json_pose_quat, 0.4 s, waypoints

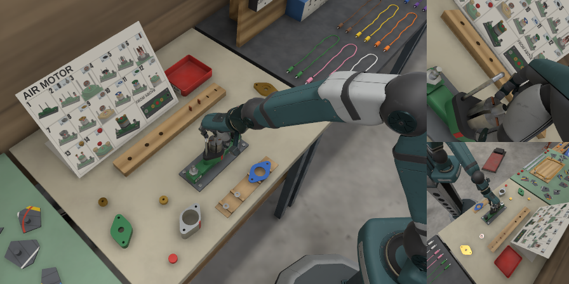R 487 -373 105, -3 -8 -100, 81 -59 2, 32, tips 15 14 124, 15 79 125, 7 44 74. Base. Camera 514 238 964, -2 -58 -82, -100 3 0
{"arm": {"position": [0.487, -0.373, 0.105], "rotation": [0.030, 0.891, 0.452, -0.031], "gripper": 0.032, "thumb": [0.015, 0.014, 0.124], "index": [0.015, 0.079, 0.125], "middle": [0.007, 0.044, 0.074]}, "base": [0.000, 0.000, 0.000]}

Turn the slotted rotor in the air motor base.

{"arm": {"position": [0.486, -0.375, 0.105], "rotation": [-0.017, 0.956, 0.274, 0.101], "gripper": 0.026, "thumb": [0.015, 0.019, 0.124], "index": [0.015, 0.074, 0.125]}}
